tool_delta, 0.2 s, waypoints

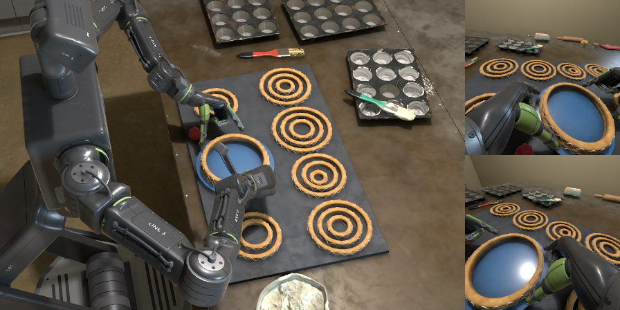R 48 1436 1095, -21 85 48, 90 -1 43, 70, tips 15 -13 123, 16 101 125, 6 43 74, -10 40 66, -22 39 59. L -28 1436 1251, 29 73 -61, -91 1 -42, 72, tips 15 13 123, 15 -105 124, 6 -43 74, -10 -40 66, -21 -39 59. Base. Camera 2288, 0 77 63, 100 0 0

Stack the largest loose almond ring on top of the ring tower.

R505504492500500500499t500503501i500502499m500500500r500501499l500500500 L506497493500500500499t500497501i500502501m500500500r500499499l500500500
